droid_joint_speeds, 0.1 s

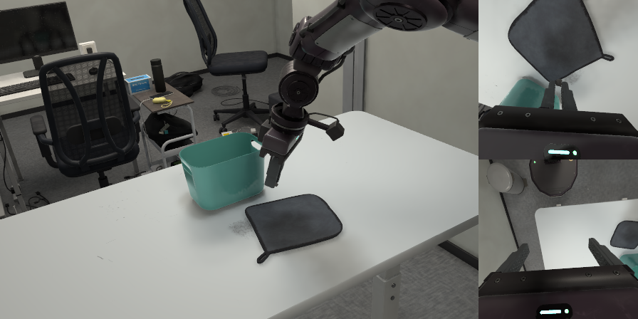R joints 147 9 -102 95 -84 55 173, 375 20 352, 0 0 -100, 0 100 0, 110. L joints -42 129 22 94 -54 10 162, 546 447 103, 24 17 -96, -60 80 -1, 11. Torso joints 785. Camera -121 830 536, 81 -38 -45, -47 -88 -9

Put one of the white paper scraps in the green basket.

[0.00, -0.01, -0.01, -0.02, 0.00, 0.00, -0.01, 0.00, -0.16, 0.35, 0.15, -0.62, 0.14, 0.28, -0.44, 0.91, -0.001]
